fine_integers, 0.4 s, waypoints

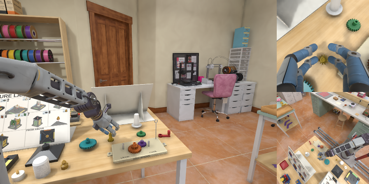R 721 -268 55, 43 -40 -81, -68 -73 0, 24, tips 18 -20 146, 18 20 146, -18 20 147, -18 -20 146. Camera 31 -253 424, 95 -23 -22, -24 -97 -2
72132,-26751,5483,25931,-10223,8418,2409,1842,-1983,14621,1842,2027,14632,-1842,2028,14695,-1842,-2022,14646

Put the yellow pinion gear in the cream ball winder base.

72099,-26809,4516,25942,-10296,8439,1791,1842,-1583,14621,1842,1627,14632,-1842,1428,14595,-1842,-1522,14646
